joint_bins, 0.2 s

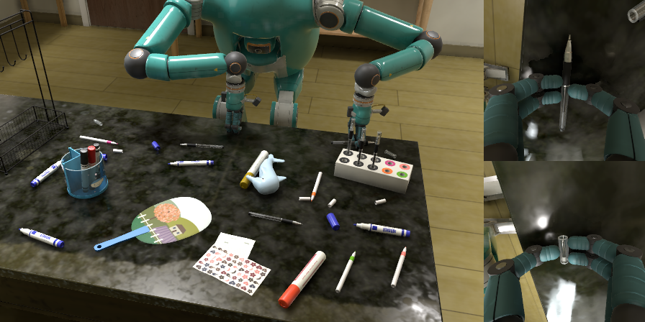R joints 106 43 -73 124 68 -95 105, 404 -23 448, 0 0 -100, 100 -3 0, 9, tips 0 -14 129, 12 12 130, -12 12 130. L joints 25 80 8 129 72 -88 -123, 409 369 449, 0 0 -100, 97 23 0, 6, tips 0 13 129, 12 -10 130, -12 -10 130. Torso joints 104. Base. Camera 1755 290 1277, -81 -17 -57, -21 98 0

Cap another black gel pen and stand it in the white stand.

128 128 128 128 128 128 128 10 128 129 127 128 127 128 128 128 128 128 128 128 128 128 128 128 0 128 122 124 128 130 125 128 131 125 128 128 128 128
